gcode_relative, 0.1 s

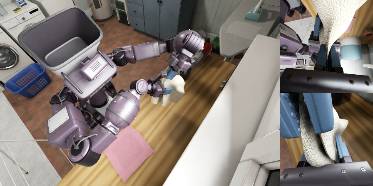R 661 181 219, 42 75 -51, 89 -46 6, 42. L 662 189 308, -23 -57 -79, 89 -45 6, 8. Camera 879 -204 820, -43 37 -82, 76 64 -11

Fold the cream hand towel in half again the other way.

T1 G91 G1 X1.4 Y4.9 Z2.4 A1.9 B-0.5 C0.0 S41.7
T2 G91 G1 X0.8 Y2.1 Z2.5 A1.9 B-0.4 C0.3 S6.0
